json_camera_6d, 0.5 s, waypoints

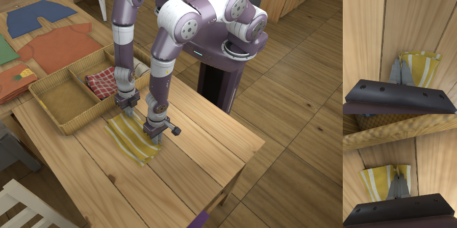R -185 -4 1022, -6 66 75, 72 -50 49, 3. L -60 105 941, -6 65 75, -72 49 -48, 6. Base. Camera 831, -1 -61 -79
{"right": {"position": [-0.185, -0.004, 1.022], "rotation": [-0.694, -0.566, 0.444, 0.718, -0.496, 0.489], "gripper": 0.003}, "left": {"position": [-0.060, 0.105, 0.941], "rotation": [0.690, 0.572, -0.444, -0.722, 0.494, -0.485], "gripper": 0.006}, "base": [0.000, 0.000, 0.000]}

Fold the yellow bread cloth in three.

{"right": {"position": [-0.189, -0.021, 0.995], "rotation": [-0.694, -0.568, 0.442, 0.716, -0.479, 0.509], "gripper": 0.002}, "left": {"position": [-0.065, 0.089, 0.913], "rotation": [0.690, 0.571, -0.446, -0.720, 0.474, -0.507], "gripper": 0.005}, "base": [0.000, 0.000, 0.000]}
